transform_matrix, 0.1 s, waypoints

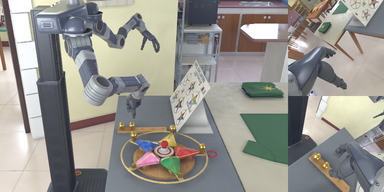R 312 -125 890, 0 0 -100, -27 96 0, 50, tips 15 14 125, 24 79 126, 6 79 126, -10 40 66, -21 40 59. L 420 631 999, -1 0 -100, -90 43 0, 96, tips 15 12 123, 21 -106 124, 4 -106 125, -13 -107 122, -28 -104 102. Base. Camera 353 -1539 1650, 1 90 -43, 100 -1 1
right matrix: -0.962 -0.273 0.001 0.312 -0.273 0.962 -0.004 -0.125 0.000 -0.004 -1.000 0.890; gripper: 0.050; thumb: 0.015 0.014 0.125; index: 0.024 0.079 0.126; middle: 0.006 0.079 0.126; ring: -0.010 0.040 0.066; little: -0.021 0.040 0.059
left matrix: -0.433 -0.901 -0.005 0.420 -0.901 0.433 -0.003 0.631 0.005 0.004 -1.000 0.999; gripper: 0.096; thumb: 0.015 0.012 0.123; index: 0.021 -0.106 0.124; middle: 0.004 -0.106 0.125; ring: -0.013 -0.107 0.122; little: -0.028 -0.104 0.102
base: 0.000 0.000 0.000

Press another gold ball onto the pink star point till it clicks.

right matrix: -0.962 -0.272 0.000 0.309 -0.272 0.962 -0.003 -0.129 0.001 -0.002 -1.000 0.837; ring: -0.010 0.041 0.065
left matrix: -0.430 -0.903 -0.002 0.420 -0.903 0.430 -0.005 0.630 0.005 0.000 -1.000 0.999
